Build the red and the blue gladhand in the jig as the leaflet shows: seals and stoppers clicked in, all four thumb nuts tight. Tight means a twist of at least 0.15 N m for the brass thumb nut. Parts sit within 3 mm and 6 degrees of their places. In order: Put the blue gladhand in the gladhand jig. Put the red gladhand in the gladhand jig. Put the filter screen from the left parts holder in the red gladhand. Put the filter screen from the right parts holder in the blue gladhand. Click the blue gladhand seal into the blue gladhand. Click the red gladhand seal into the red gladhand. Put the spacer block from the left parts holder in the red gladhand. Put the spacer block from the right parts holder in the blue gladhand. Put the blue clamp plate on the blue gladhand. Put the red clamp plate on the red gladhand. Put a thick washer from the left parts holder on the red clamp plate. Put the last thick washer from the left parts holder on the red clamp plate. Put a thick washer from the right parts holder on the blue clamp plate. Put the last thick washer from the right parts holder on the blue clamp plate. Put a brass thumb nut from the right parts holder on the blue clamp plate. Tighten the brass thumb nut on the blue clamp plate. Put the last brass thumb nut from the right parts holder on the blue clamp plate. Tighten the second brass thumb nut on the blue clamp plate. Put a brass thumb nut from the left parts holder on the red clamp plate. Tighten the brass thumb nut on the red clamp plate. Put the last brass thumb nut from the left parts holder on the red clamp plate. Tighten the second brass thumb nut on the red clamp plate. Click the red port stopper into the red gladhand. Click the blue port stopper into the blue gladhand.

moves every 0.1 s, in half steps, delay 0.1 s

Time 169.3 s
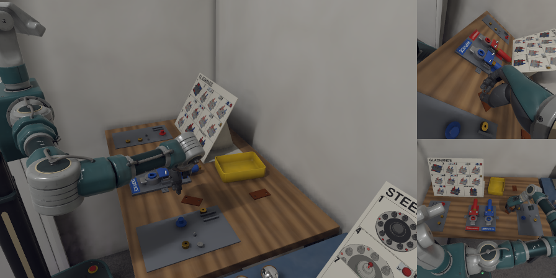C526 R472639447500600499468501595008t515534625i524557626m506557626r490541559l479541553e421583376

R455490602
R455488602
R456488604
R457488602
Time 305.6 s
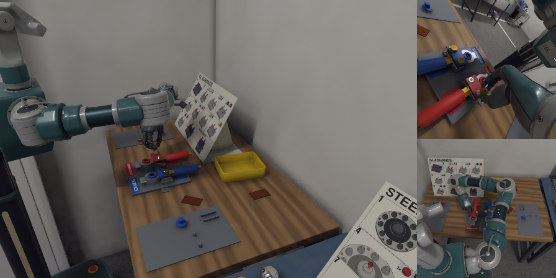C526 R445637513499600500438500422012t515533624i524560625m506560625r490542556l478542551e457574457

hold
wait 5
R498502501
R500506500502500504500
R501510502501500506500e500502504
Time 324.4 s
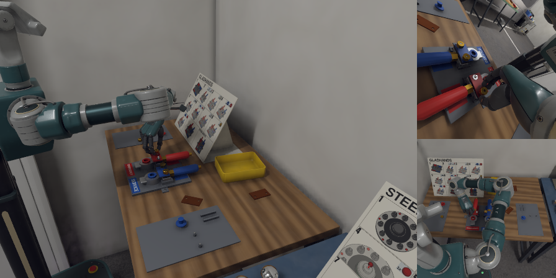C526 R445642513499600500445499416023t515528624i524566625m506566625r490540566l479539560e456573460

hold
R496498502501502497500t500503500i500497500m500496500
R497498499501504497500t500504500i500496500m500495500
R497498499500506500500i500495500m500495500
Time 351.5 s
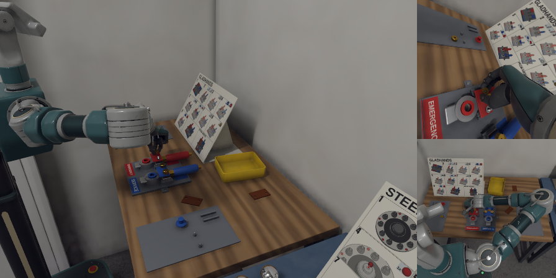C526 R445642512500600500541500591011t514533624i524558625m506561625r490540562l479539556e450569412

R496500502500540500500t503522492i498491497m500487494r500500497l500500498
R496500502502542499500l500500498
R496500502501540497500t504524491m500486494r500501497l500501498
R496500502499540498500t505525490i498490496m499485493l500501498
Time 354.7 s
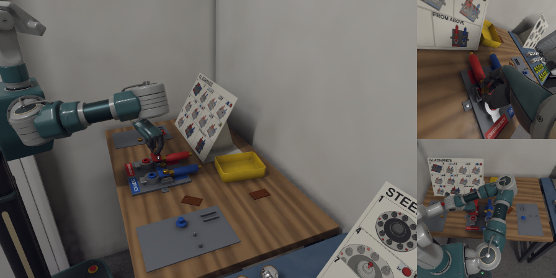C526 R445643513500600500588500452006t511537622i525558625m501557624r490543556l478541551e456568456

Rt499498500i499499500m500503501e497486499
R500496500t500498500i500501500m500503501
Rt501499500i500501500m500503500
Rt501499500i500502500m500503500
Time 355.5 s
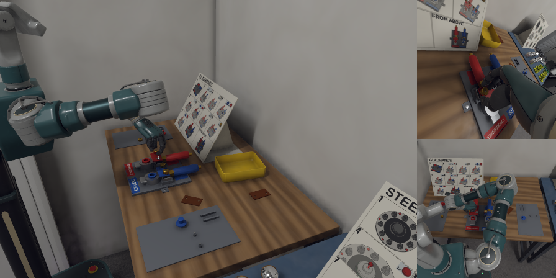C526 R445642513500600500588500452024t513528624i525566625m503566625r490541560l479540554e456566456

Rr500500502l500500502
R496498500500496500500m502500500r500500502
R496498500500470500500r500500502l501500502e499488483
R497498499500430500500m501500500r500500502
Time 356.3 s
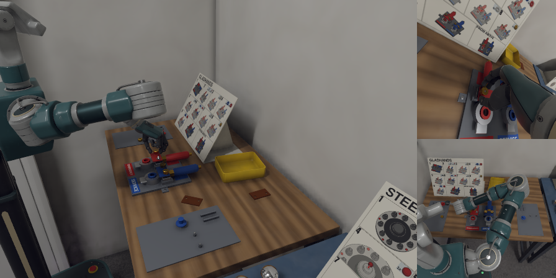C526 R445642512499600499598501519026t514526624i524567626m506567626r490541565l478539559e456563443

R497498499500388500500e474504376
R499498498500394500500
R499498498500410500500
R498498501503446501500
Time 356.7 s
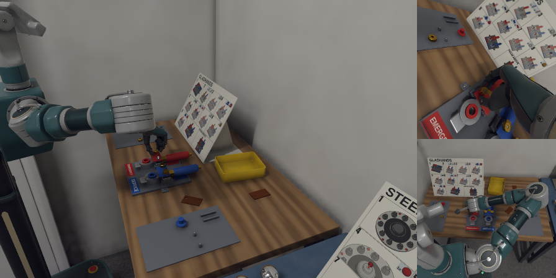C526 R445642512500600499559501581026t514526624i524567626m506567626r490540566l478540559e452563420

R499498503503478501500
hold
R498500501
hold
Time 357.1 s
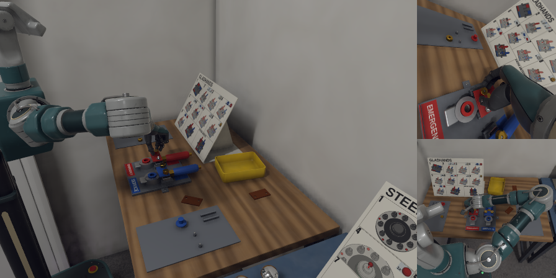C526 R445642512500600500545500589026t514526624i524567626m506567626r490540566l478540559e450563415

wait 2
R496500502500502500500t501504500i500495500m500495500
R496502500500504500500t501505500i500494500m500494500
R494502501500506500500t500505500i500494500m500494500e502514499
R496500502500506500500t500504500i500494500m500494500e502518499
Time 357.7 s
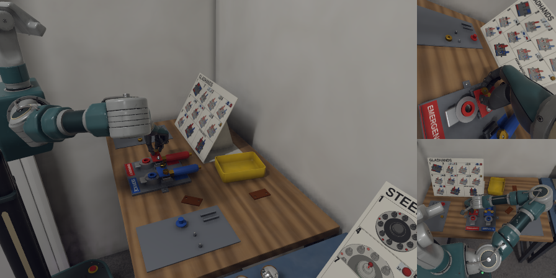C526 R445642512500600500546500589017t515530624i524562626m506562626r490540566l478540559e450564415

R496500502500512500500t500504500i499499499m500499499
R497500499500518500500t501507498i499496498m500496498
R496500500499526498500t502519493i498490496m499490495r500500498l501500498
R496500502499534498500t504529487i497483494m499484492r500500497
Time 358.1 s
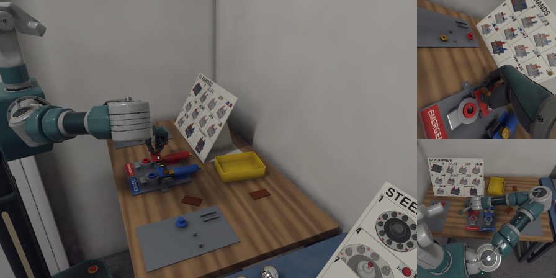C526 R445642512500600500555500584014t515532624i524561625m507562626r490540566l478540559e451566415

R497500503500540500500t503523491i497486496m499486494l501500497
R498500501502542499500t504521492i498489496m499487494r500500497
R498500501500540500500r500500497l500500498
R497500499499540498500r500500497l500500498e511494539
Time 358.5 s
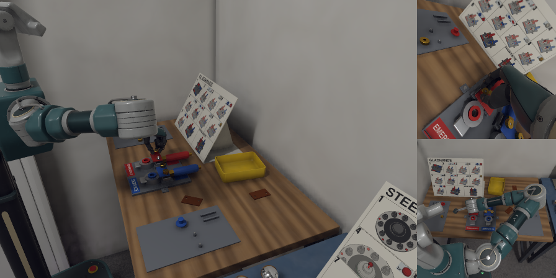C526 R445642513500600501575500566011t513533624i524558625m506561626r490540562l479540556e453567421

R497500499499540498500t506524490i497490496m499485493r500500497l500501498
R497500499499540498500t507527488i497489496m499483492l500501498
R498500501500540500500t507525490m500485493r500501497l500501498
R498500501500540500500t509526489i497488495m501484492l500501498
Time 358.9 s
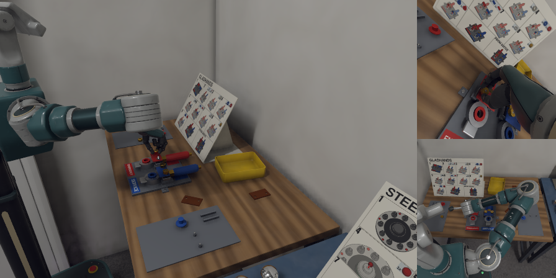C526 R445642513500600500590500544009t511535623i524558625m504561625r490540559l479541553e455567429

R500500500500532500500t510529487i497487494m501482491l500501498e505496535
R498500501498520501500t511529487m499482491r499501499
R497498499498514501500t512529487i497488495
R497498499500514500500t513530486r499502499
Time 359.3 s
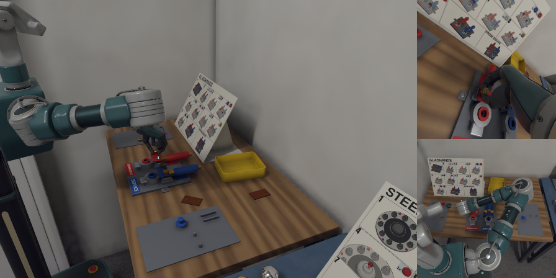C526 R445642513500600500597500526009t509535623i524556624m506561625r490541557l478542551e456566437

R497498499500514500500
R497500499499514498500
R498500501500498500500
Rt515529487i496487495
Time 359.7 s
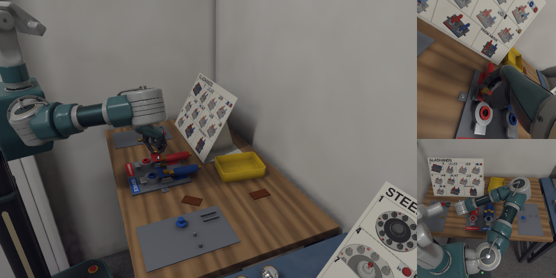C526 R445642513500600500599500517008t509536623i524556624m504561625r490543556l478542551e456567439

R497498499
hold
hold
R497498499t511521492i498490496m501487494
Rt503506498i499497499m501496498
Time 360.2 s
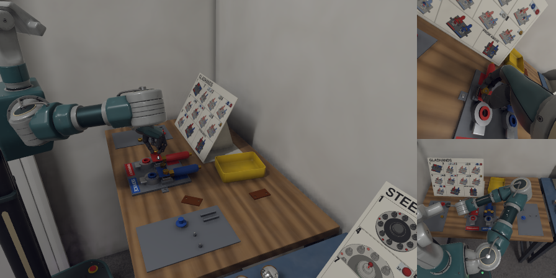C526 R445642513500600500598500521009t511535623i524557625m504561625r490543556l478542551e456567438

R497496499t500499500i500501500m500501500
Rt500499500i500502500
R497496499t501499500i500502500m499501500
Rt501498500i499502500m500502500
Rt501494500i500507500m500506500r500499502l500499501
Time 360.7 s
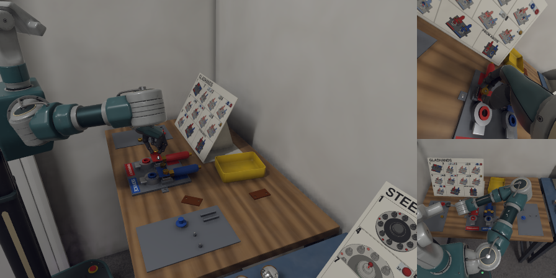C526 R445642513500600500598500521014t510532623i525560625m504563626r490543556l478542551e456567438

Rt503494501i499507500m501504500r500500504l500498504
Rt503496501i499506500m502502500r500499503l500499503
R496486506500486500500t503497501i500504500m502502500r500499506l501499505
R491466513500462500500i500502500l501499504
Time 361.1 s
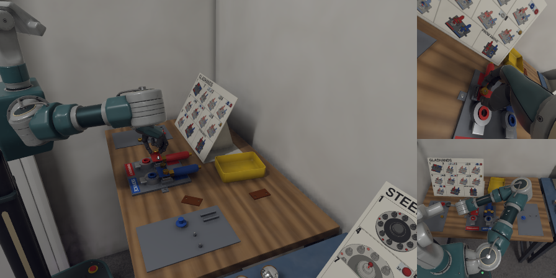C526 R445642512500600500598500521026t513527624i524567625m505567626r490542559l478540554e456566438

R484458527500440500500r500501503l501499504e488474459
R473470546500430500500r500500502
R464486565500428500500l500500502
R458498577500426500500
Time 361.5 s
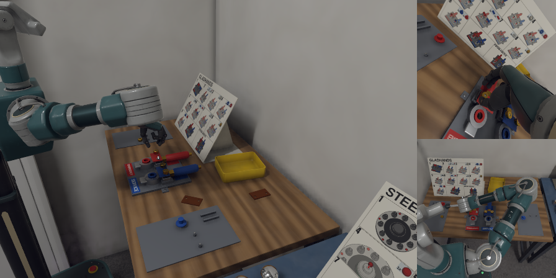C526 R442636517500600500585500553029t514525625i524569625m506569626r490542564l479539558e455562433

R454504581500426500500r500499501e503496536
R454506583500426500500
R454506583500426500500
R454506583500426500500
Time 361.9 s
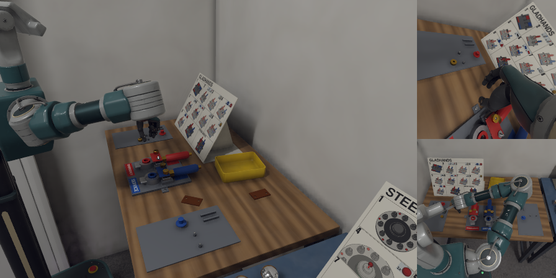C526 R434636533500600499548501588029t514525625i524569625m506569626r490540565l478539560e455561440

R454508581501426502500e498490567
R454508581501426502500e495494575
R456510577501426502500
R461518569501428502500
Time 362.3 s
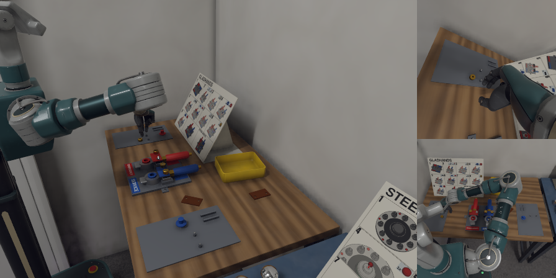C526 R426637549500600499499501600029t514525625i524569625m506569626r490540566l478539560e455560454

R469530552501432502500
R479542532501440502500
R489540514500454500500
R494522505502474499500
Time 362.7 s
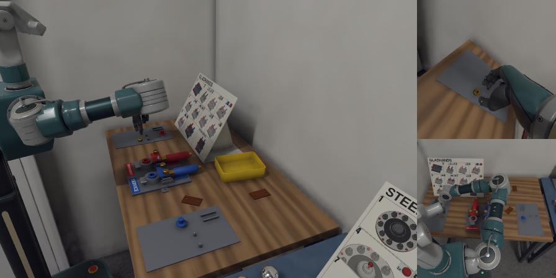C526 R420642560500600499454501589029t514525625i524569625m506569626r490540566l478539560e455571465

hold
R496500500
hold
hold
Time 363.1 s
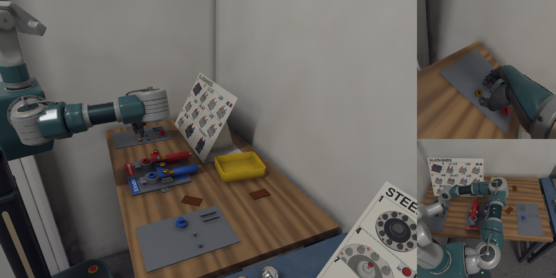C526 R420645560500600500445500583029t514525625i524569625m506569626r490540566l478539560e455576466

hold
hold
R498518501
R496534502
R496540500
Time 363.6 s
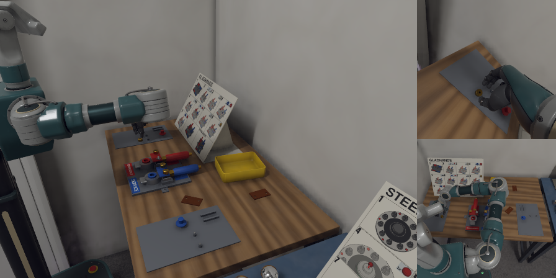C526 R420646560500600500445500583029t514525625i524569625m506569626r490540566l478539560e455576466

R496528502e498510510
R497516499e499502503
Re500500500
hold
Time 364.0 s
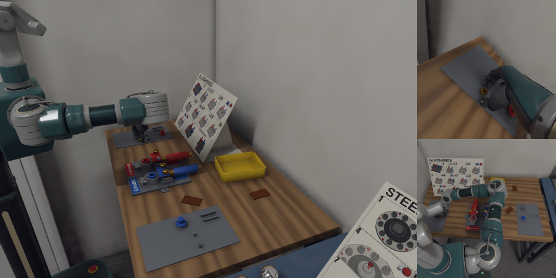C526 R420653561500600500445500583029t514525625i524569625m506569626r490540566l478539560e455579468

hold
hold
R496500502
Rt501503500i500497500m500497500
Rt501506500i500495500m500495500
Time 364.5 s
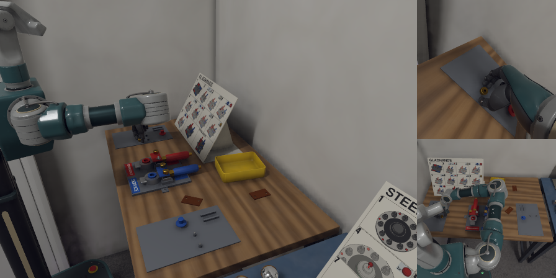C526 R419653560500600500445500583028t515526625i523569625m506568626r490540566l478539560e455579468

Ri500495500m500495500
Rt500505500i500495500m500494500
Rt500505500i500495500m500494500
Rt500505500i500495500m500494500
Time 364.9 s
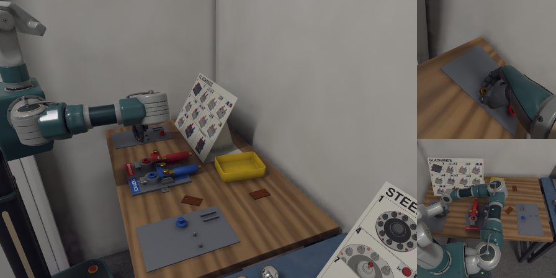C526 R420653560500600500445500583016t515531625i524562626m506561626r490540566l478539560e455579468

R497496499500498500500t500501500m500499500
R500474496498478501500t500506498i500498499m500498498l501500499
R505450487498456501500t501512496i499496498m500495497r500500497l501500497
R514440467500438500500t501516495i499494498m500493497
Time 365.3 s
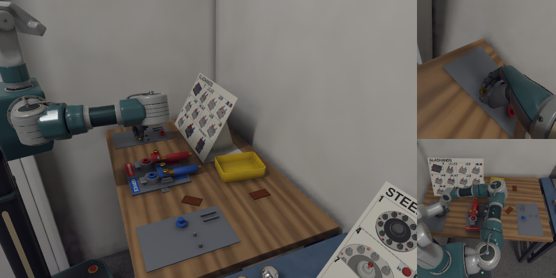C526 R420650560500600499437500578014t515532625i524561626m506560625r490540565l479539559e455579467

R523448445500430500500r500500497l501500497
R536464426498428501500i499492497m500493497r500500497l501500497e506508471
R544476414498426501500e505506469
R547482406498426501500r500500497l500500498e505500469
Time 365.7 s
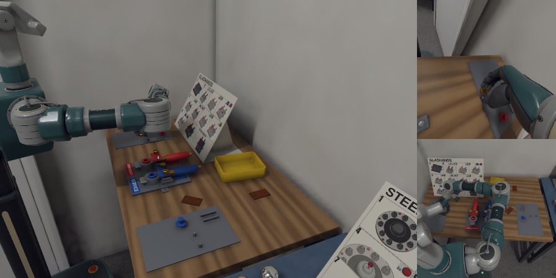C526 R426641548500600500409500541012t515533624i524560625m506560625r490540561l479539555e456582463

R546484404498426501500i498493498r500501497l500500498e504500472
R547484406497426499500e504494476
R547484406497428499500t502514495r500501498l500501498e503496479
R547484406496428500500e503492477
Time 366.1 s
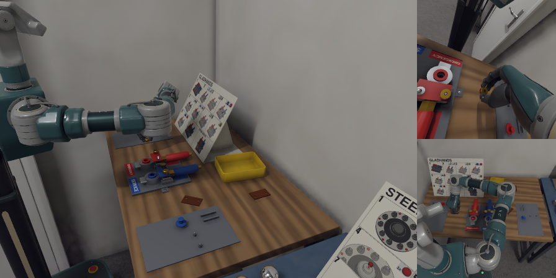C526 R435637529500600501400500491012t515533624i524561625m506560625r490541558l479539553e457582456

R546484404496426500500e502488471
R546484404497426499500r500501499l500501499e501470469
R544488409497428499500e498450468
R534502429497436499500e496444482
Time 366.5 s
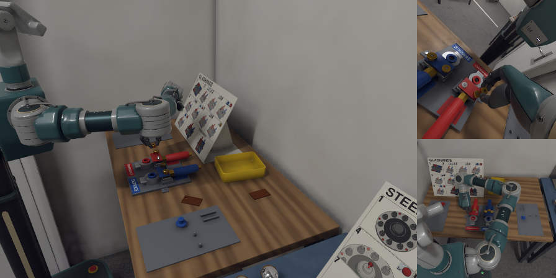C526 R445634510499600501417500444012t515534624i524561625m506560625r490541557l478541552e458579450

R523516454497448497500r499501499l500501499e496456495
R510518480497470497500e497476503
R502508495497488499500
hold
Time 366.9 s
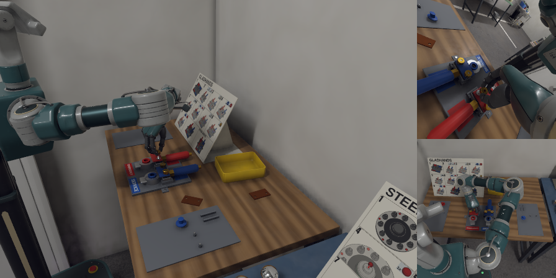C526 R449637502500600500437500422012t515534624i524561625m506560625r490542556l478542551e457571448

R497498499
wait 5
R498502501
R500506500501500502500
R500510500500500504500
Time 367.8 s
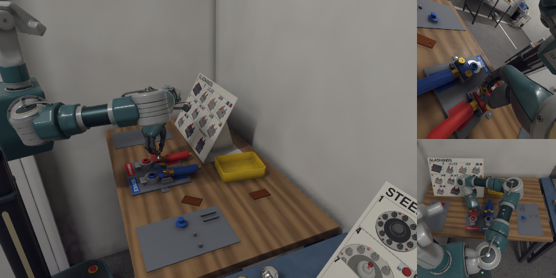C526 R449637502500600500437500422012t515534624i524561625m506560625r490542556l478542551e457571448

R500512500500500504500
R497512499
R497510499
R497508499
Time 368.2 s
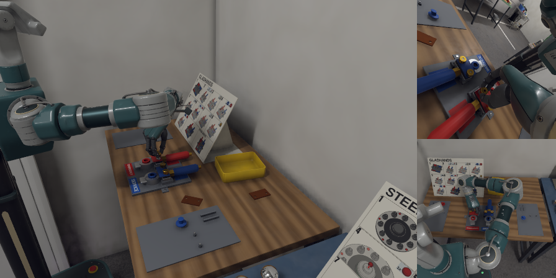C526 R450639502497600500437498422012t515534624i524561625m506560625r490542556l478542551e457572448

R498508501
R498508501
R498508501
hold
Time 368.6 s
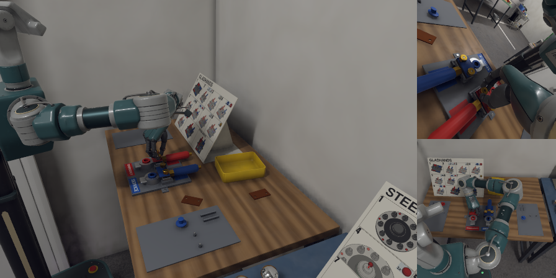C526 R450641502497600500437498422012t515534624i524561625m506560625r490542556l478542551e458573448

R498500501
hold
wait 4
R498500501500504500500
R500500500502522499500
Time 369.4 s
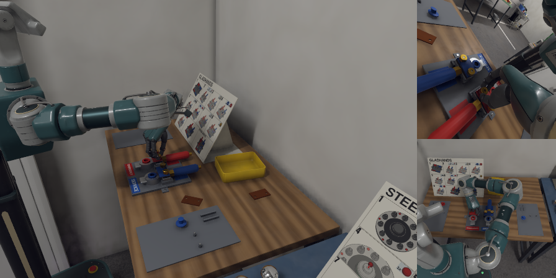C526 R450641502497600500437498422012t515534624i524561625m506560625r490542556l478542551e458573448

R499500498502548499500
R499500498502578499500e500510452
R501502497500598500500t503513496i498492497r500501500
R500502496502610499500e492508416
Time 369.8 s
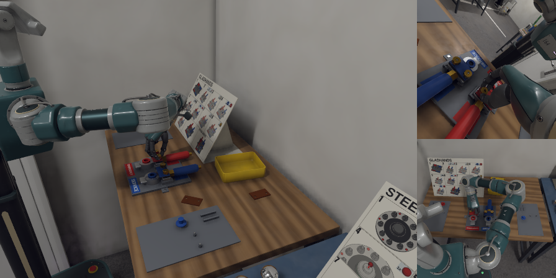C526 R450641502498600501417498444012t515534624i524561625m506560625r490542556l478542551e458575443

R500502496502612499500
R500500496502614499500e479500402
R500500496502614499500
R500500496502614499500
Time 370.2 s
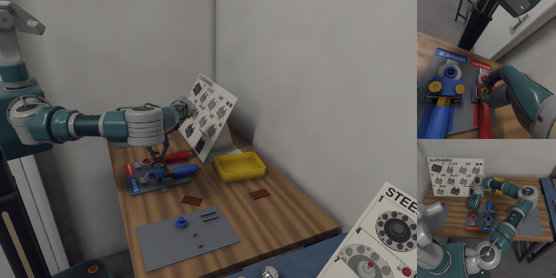C526 R450641502499600502401499515012t515534624i523561625m506561625r490543556l478542550e455576426

R498500496502612499500e459498402
R498502496502608499500
R497502497501604497500
R497502497501594497500e465490443
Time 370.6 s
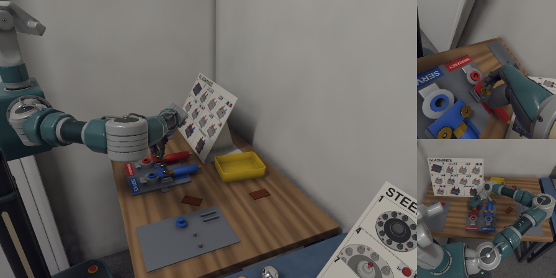C526 R450641501501600502447499584012t516535624i524562625m506561625r490543556l478542550e446575404

R497500497502584499500
R497502497500576500500
R496502500500574500500e487514477
R494502501499574498500t501511497i498489497m499492497e495532489
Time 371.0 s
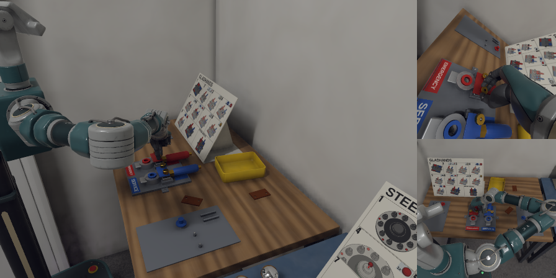C526 R450641501502600501494499600012t516535624i524562625m506561625r490543556l478542550e443573398

R494502501501576497500
R494502501501580497500
R496502502502588499500
R495502503500596500500
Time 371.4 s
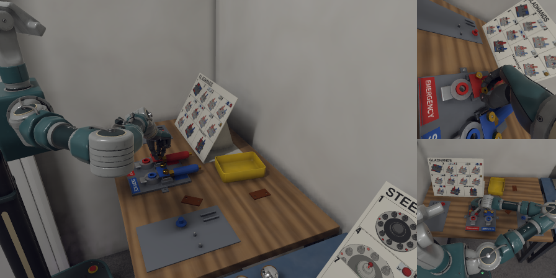C526 R450641501503600500544499590012t516534624i524561625m505560625r490543556l478542550e443578398

R495502503499604498500e552498593
R495502503499610498500
R495502504499612498500
R495502504499612498500e539504632
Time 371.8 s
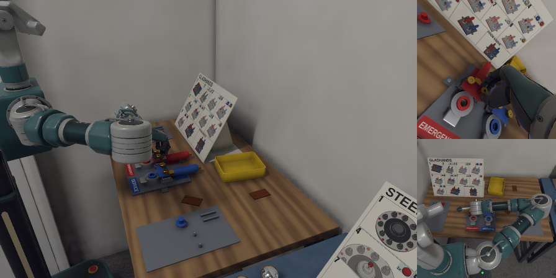C526 R449641501502600499591499541012t516534624i523561625m505559625r490543556l478542550e452578415

R495502503499612498500t502513496i499492497m501494498e525474631
R495502503499614498500e512440627
R495502504497614499500e499422617
R495500504497600499500e490426593
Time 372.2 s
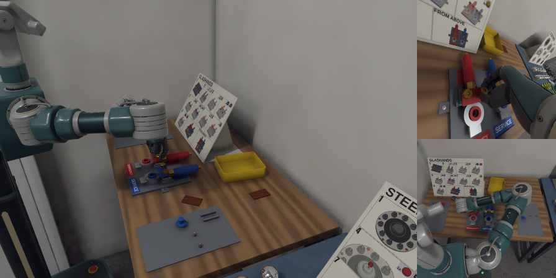C526 R449641501500600498594499466012t515534624i524560625m506560625r490543556l478542550e457573440

R496500502499568498500e488450556
R498500501499540498500e491466528
R497500499500526500500
R498500501500522500500e497492512
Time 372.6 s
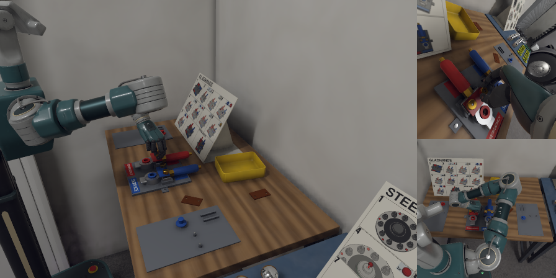C526 R449641502500600497565498424012t515534624i524560625m506560626r490543556l478542550e455562453

R498500501500522500500
R496500502500522500500e497490512
R489504505499518503500e476442540
R494502501498520501500e441374573
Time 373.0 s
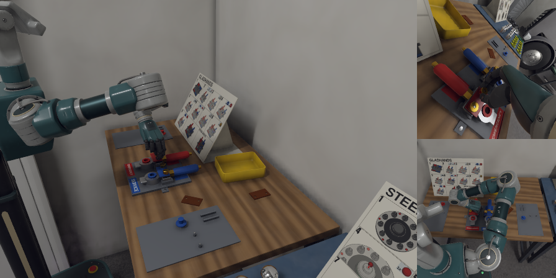C526 R449641502499600497552498415012t515533624i524560625m506560625r490543556l478542550e455561455

R499498498499524498500e435380570
R502498499501524497500e461438540
hold
hold
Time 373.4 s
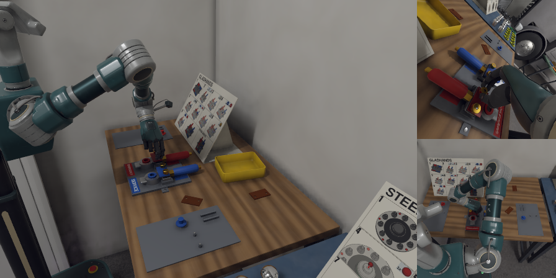C526 R449641502499600497539498408012t516534624i524561625m507560626r490543556l478542550e445542466

hold
hold
R498500501500496500500t501509498i499495499m500496498
R497500499500486500500t500502500i500499500m500499500e509512487
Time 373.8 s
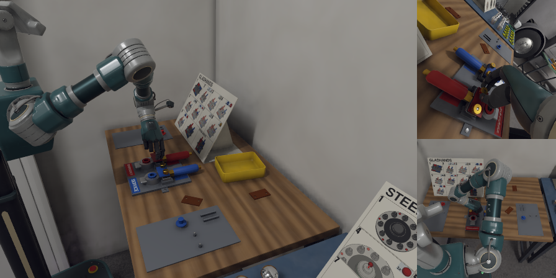C526 R449641502499600497538498407012t516533624i524560625m507560626r490543556l478542550e445541466

R496500500498448501500t500499500i500501500m500501500e528536461
R497502499498410501500t500499500i500501500m500502500e538552434
R497502499500388500500t500498500i500502500m500502500e538556414
R497500499502382499500t500498500i500502500m500503500e527548402
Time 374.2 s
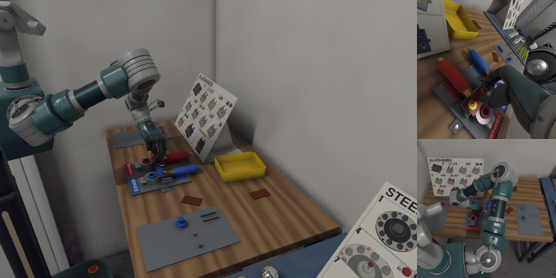C526 R449642502499600497572498431016t516531625i524562625m506561626r490543556l478542550e449547459

R496500500500382500500t499497500i500503500m500503500e522552384
R496500500500382500500t499497499i500501500e511558365
R496500500500382500500t499499500i500501500m500503500r500499502l500499501e498570342
R497498497500382500500i499501500r500498506l501498505
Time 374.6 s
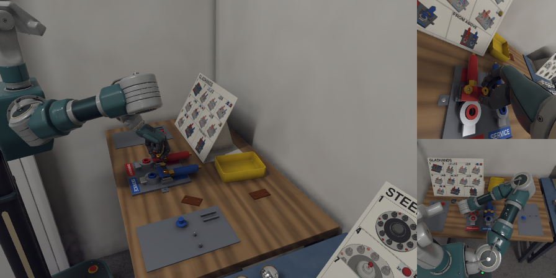C526 R449642502501600498599499515022t515528624i525565625m506565626r490543556l478542551e454560430

R498498496500384500500m500501500r500499504l501499504
R497498499500390500500r500497504l501499506
R497500499501400502500r500498504
R500500500501412502500l500499504e464502437
